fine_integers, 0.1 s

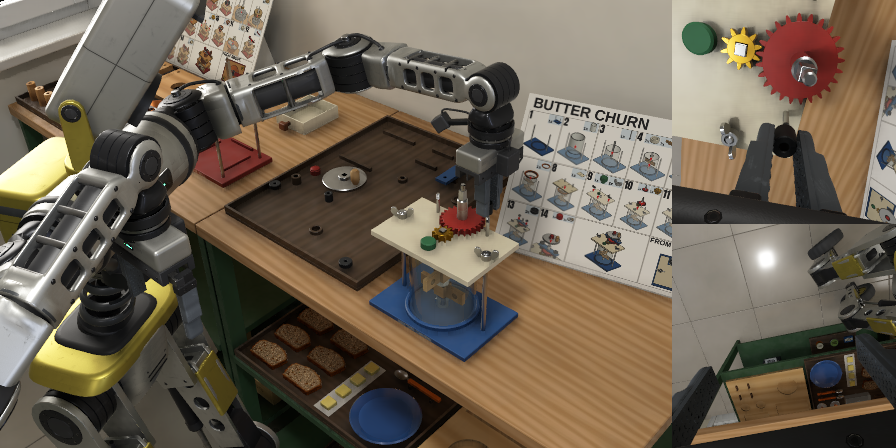R 250 -198 332, 0 0 -100, -91 41 0, 110. L 558 264 229, 1 0 -100, 44 90 0, 17. Base. Camera 756 -806 970, -33 75 -58, 93 35 -7
24952,-19839,33154,17079,-26335,18,11000,55781,26365,22876,7017,30573,52,1678,0,0,0

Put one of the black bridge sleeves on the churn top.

24946,-19838,33160,17081,-26334,20,11000,55826,26488,22658,7015,30573,54,1095,0,3,3
